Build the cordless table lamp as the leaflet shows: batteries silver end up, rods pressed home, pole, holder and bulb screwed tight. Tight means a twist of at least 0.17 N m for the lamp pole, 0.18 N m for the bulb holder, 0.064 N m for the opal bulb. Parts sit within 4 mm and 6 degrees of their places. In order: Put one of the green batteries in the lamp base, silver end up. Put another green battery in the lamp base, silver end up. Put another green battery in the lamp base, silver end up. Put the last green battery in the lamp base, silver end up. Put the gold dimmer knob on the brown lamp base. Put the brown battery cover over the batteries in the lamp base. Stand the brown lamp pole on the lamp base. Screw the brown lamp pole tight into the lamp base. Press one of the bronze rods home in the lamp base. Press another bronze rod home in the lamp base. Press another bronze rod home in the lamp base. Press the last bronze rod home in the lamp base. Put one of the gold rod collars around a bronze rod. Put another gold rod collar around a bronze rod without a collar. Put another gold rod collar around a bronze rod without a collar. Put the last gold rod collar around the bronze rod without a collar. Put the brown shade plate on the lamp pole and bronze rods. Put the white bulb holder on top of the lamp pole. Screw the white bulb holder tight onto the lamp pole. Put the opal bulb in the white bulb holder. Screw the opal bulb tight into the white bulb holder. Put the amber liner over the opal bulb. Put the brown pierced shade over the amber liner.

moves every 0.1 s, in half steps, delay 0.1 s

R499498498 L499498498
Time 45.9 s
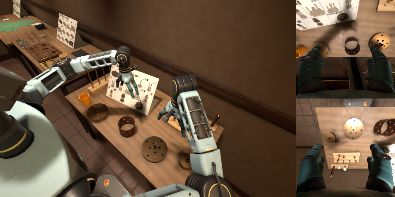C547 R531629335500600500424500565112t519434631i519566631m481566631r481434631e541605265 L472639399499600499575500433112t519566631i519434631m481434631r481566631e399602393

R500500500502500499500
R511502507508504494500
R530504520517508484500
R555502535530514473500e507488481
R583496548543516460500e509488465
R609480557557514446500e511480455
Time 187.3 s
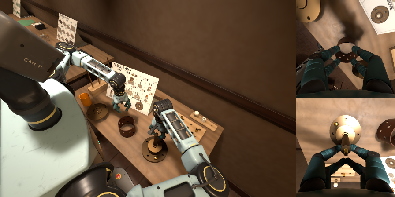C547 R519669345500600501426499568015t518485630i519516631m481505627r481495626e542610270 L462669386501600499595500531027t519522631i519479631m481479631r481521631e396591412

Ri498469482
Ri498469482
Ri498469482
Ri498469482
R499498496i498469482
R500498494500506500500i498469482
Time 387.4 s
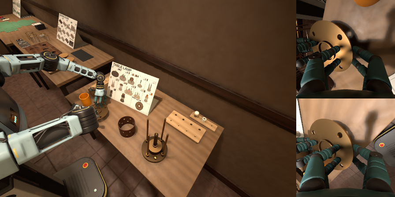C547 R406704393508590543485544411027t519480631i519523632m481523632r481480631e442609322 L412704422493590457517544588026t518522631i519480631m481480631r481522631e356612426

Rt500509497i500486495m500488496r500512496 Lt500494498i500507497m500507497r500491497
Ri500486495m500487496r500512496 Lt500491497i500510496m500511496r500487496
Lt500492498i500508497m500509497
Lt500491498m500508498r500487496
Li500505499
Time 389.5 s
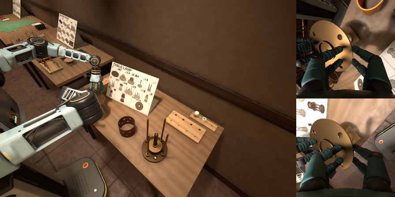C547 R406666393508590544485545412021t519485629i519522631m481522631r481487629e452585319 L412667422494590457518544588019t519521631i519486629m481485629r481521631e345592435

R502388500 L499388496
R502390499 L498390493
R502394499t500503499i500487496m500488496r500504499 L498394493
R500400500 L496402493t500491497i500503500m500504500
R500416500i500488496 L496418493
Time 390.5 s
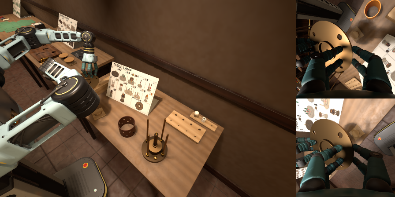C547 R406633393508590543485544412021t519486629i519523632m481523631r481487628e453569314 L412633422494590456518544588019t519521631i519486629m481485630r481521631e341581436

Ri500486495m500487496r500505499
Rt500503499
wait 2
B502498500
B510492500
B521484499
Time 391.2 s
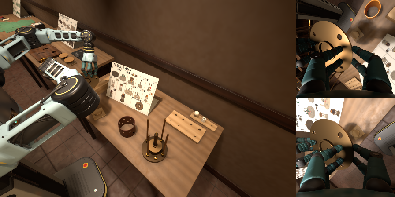C547 R406633393508590544485544412021t519486629i519523632m481523631r481487628e454569314 L412633422494590456518544588019t519521631i519486629m481485630r481521631e341581436

B531476499
B539469499
B545465499
B548462498
B549462498
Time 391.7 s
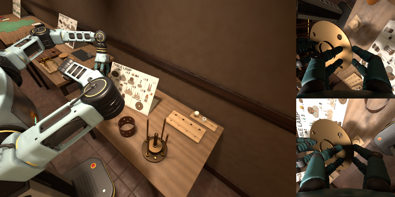C547 R432633392507590544485544412021t519486629i519523632m481523631r481488628e482569312 L438633421493590456518544588019t519521631i519486629m481485630r481521631e370581435

B547463499
B542467499
B535473499
L494498492 B526480499
B515488499
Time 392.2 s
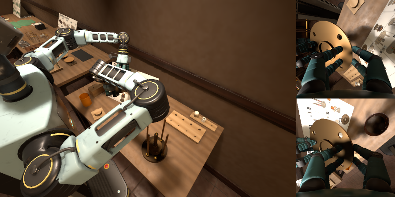C547 R459633391507590544484544412021t519486629i519523632m481523631r481488628e504569311 L465633420493590456519544588019t519521631i519486629m481485630r481521631e393581434

hold
hold
hold
R501498502 Lt500490496i500502499m500503499r500485494
hold
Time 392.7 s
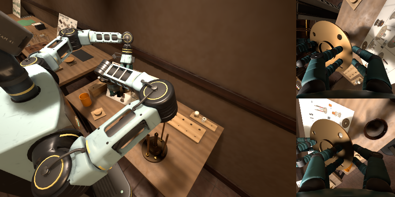C547 R462632390508590544484544412021t519486629i519523632m481523631r481487628e509569311 L468632420494590456519544588019t519521631i519486629m481485630r481521631e398581434

hold
hold
Rm500486495
hold
hold
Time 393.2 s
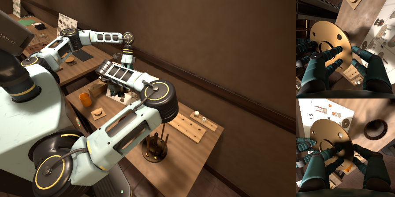C547 R463633390508590544484544412021t519486629i519523632m481523631r481488628e509569311 L469633420493590456519544588019t519520630i519485629m481485629r481521631e398581434

hold
hold
R509498490 L506498483502500500500
R518496478496498499500 L513498472502498500500
R534496457496496499500 L529498452502496500500
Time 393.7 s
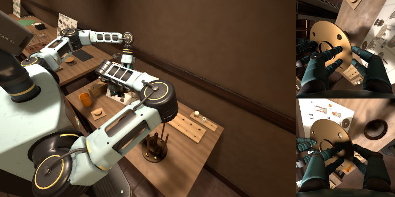C547 R464633390508590544484544412021t519486629i519523632m481523631r481488628e510569309 L470633419493589456519545587019t519520630i519485629m481485629r481521631e399581434

R548496440496494501500 L542498432502494500500
R560498427498494501500 L552498418502492500500
R568500418498492500500 L556500409502492500500
R569502415498492500500 L557502407502492499500
R569502415496492499500e534504393 L557502405502492499500
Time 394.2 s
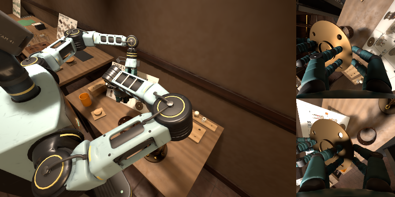C547 R475632376505590544488544411020t519487628i519523632m481523631r481488628e520570291 L479633405495589455514545588019t519520630i519485629m481485629r481521631e407581432

R569500415496492499500m500487496 L557504405502492499500
R569498415496492499500r500504499 L557504405502492499500
R569498415498490500500 L559504406502492499500
R571498415498490500500 L559502406502492499500
R569498415498492500500 L561504406502490500500
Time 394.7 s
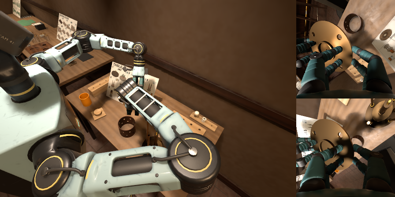C547 R489633357502590544494544410020t519487628i519523631m481523631r481488628e523573263 L492634387498589455509545589019t519521630i519485629m481485629r481521631e420582427

R567498416496492499500t500501500i500487496 L559504406502490499500
R565498417496492499500m500488496 L557504407502490499500e565492455
R565498417498490500500r500503499e462522391 L557504407502492499500
R565498417499490498500i500488496m500489496 L557502407504492499500
R564498419499490498500t500500501m500489497r500502500 L558504410504490499500
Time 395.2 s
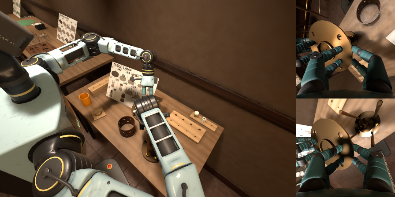C547 R502633340500590543499543410019t519487628i519523631m481523631r481488628e518578242 L504634370501589454503546589019t519521630i519485628m481485629r481521631e431581419

R558508428498492500500m500490497r500501500 L552512418
R548518440498494500500t500499501i500489497 L543524430502492499500
R530530462498496500500i500490497m500491497r500500501 L526534453
R515532483t500498501i500491498m500492498r500499501 L511538474
R503526497t500497501i500492498m500493498r500498501 L501530490
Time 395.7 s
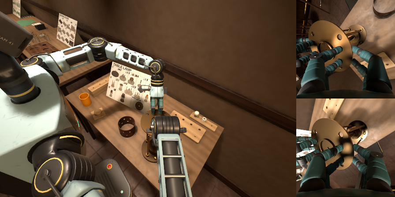C547 R514636324498590544504544410020t519487629i519523631m481523631r481488628e508584225 L514638354502589455498545589019t519521630i519485628m481484629r481521631e442582408

R500514502i500493498m500494498r500497501 L497518495
Rt500498500m500495498r500496501
R498500501m500494498r500498501
Rt500501500i500490497m500491498r500501500
Rt500504499i500486496m500487497r500505498
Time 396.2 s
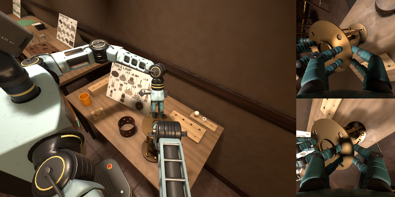C547 R515640323498590543504543410023t519484630i519523632m481524631r481485629e508585225 L515641353503589454498546589019t519521630i519485629m481484629r481521631e442584408

Ri500485495m500486496r500507497
Rm500487496r500506498
R495498505t500502499i500488496m500489496r500503499 L495502497504500499500
R495502505502498500500m500490497 L495506497506498500500
R496506507t500501500i500489497r500501500 L494508499
R496508507504498499500t500501500r500502500 L494510500508498500500
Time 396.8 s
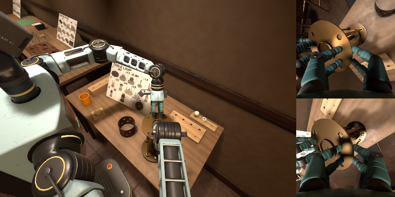C547 R515641324497590544505544410021t519486629i519523631m481523631r481488628e508585225 L515642354504589455497545589020t519521630i519485628m481484629r481521631e442584408

R496510507m500489497 L494510500
R495510505 L494512499
R497510503m500490497r500501500 L495514497
R497512503 L495516497
R497512503i500490497m500491497 L497516497
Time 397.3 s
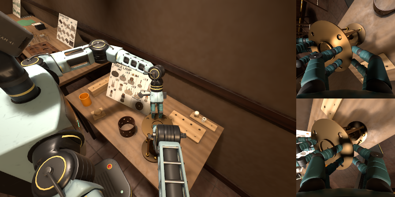C547 R515644324497589545505545411021t519486629i519523631m481523631r481488629e508586224 L514644354504590457497543590020t519521630i519485629m481484629r481521631e442585408

R497510503t500501500 L497514497
R498506501t499500500r500501500 L497510497
Rt499500500r500500501
Rt500500499
Rt501500500
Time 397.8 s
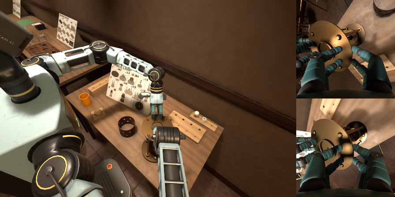C547 R515646324497589545505545411021t518486629i519523631m481523631r481488629e508586225 L514647354504590457497543590020t519521630i519485629m481484629r481521631e442586408

Rr500501500 L495500497504500501500
Rt500502500i500488496m500489497r500503499
R497502503 L497506497
R498518501t500501500i500489497m500490497r500502500 L497522497
R498534501i500490497m500491497r500501500 L496538499
R498548501t500499500 L496554499
R497554503i500491497m500492498r500499500 L495558497i501505500m500506499
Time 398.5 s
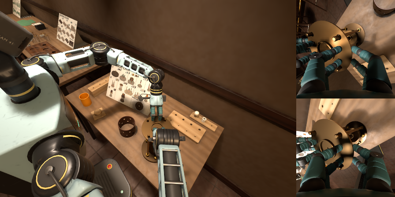C547 R515650324497589545505545411020t519486629i519522631m481522631r481488629e508587225 L514651355504590457497543590020t519520630i519484629m481483630r481520631e442587408

R497548503i500492498m500493498 L495552497
R498534501i500492498m500492498r500501500 L495538497
R498518501t500502500i500490497m500490497r500503499 L495520497
Rt500502499i500489496m500489497 Lt500492498i501506498m501506499r500486495
Ri500490497m500490497
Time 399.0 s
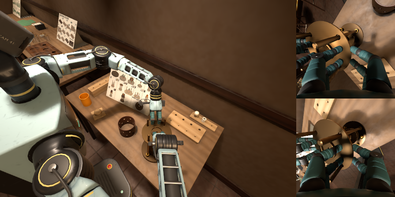C547 R516658324497589545505545411019t519486629i519521631m481521631r481487629e509588227 L514660355504591458497542591014t519517629i519487630m481487629r481518629e443592407

Ri500491497m500492497r500502499 Lt500492498i501504499r501486495
Rt500501500i500491497m500491497r500503499 Lt500493498i501501500r501488496
Rt500502500i500489497m500490497r500505499 Lt500495499i501499501m500501500r500490497
R497502503i500488496m500489497r500506498 L496502493t500496499i501498501m500499500r500492498
R497506503 L496506493t500497499i500497501m500498500r500494498
R495512503i500490497m500491498r500505499 L496510493t500498500i500496501m500497501r500495499
R495514503t500501500i500491497m500492498r500503499 L496510493t500499500i500495501m500498500r500496499
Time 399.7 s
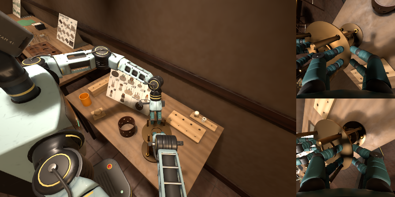C547 R516659324497589545505545411018t519486629i519520631m481520630r481487629e509588227 L514661355504591459497541591013t519517630i519488629m481488629r481518630e443592407

R495514503i500492498m500493498 L496510493i500499500m500500499r501495499
R497514503t500499500i500493498m500494498r500502499 L495510495t500497499i500501499m500501499
R497514503i500494498m500495498r500501500 L497510495t500495499i500504499m500503499r501491498
R497514503 L497510495t500493498i500506498m500505499r501488496
R495514503t500501500i500492498m500493498r500502500 L497512495r501488496
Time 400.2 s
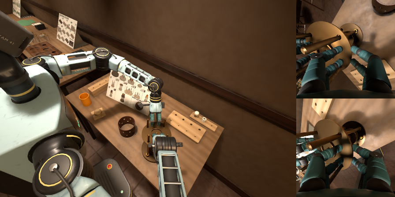C547 R516662324497589545505545411019t519486629i519520631m481521630r481487628e510589227 L514663355504591459497541591017t519519631i519486629m481487629r481520631e443594406

R495510503t500502499i500490497m500490497r500504499 Lr501489497
R498498501t500503499i500488496m500488496r500505498 L496498499500500500500t500497500i500498501m500499501r501494499
Lt500497499
R497498503m500489497 Lr501494498
Rm500490497 Lt500496499i500501500m500501500r501493498
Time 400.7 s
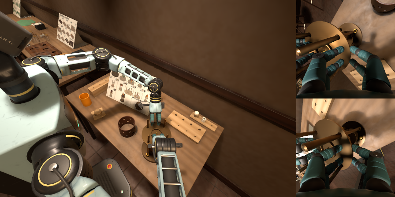C547 R516663324497589546505546411018t519485629i519519630m481520630r481486628e510589227 L514664355504591459497541591012t519517630i519489629m481489629r481517630e443594406

Lr501493498
hold
Rt500502500i500493498m500494498r500504499 L497496497t500498500r501496499
R496500499t500501500i500498500m500499500r500501500 L498496501t500499500i500499500m500501500r500499500
R497498495t500498500i500502500m500502500r500498500 L499494506t500502500i500497500m500498500r500502500
Rt500496500i500503500m500503500r500496500 Lt500504499i500495500m500495500r500504499
R497490497t500492501i500507500m500507500r500492501 L497492505t500507500i500490501m500490501r500507500
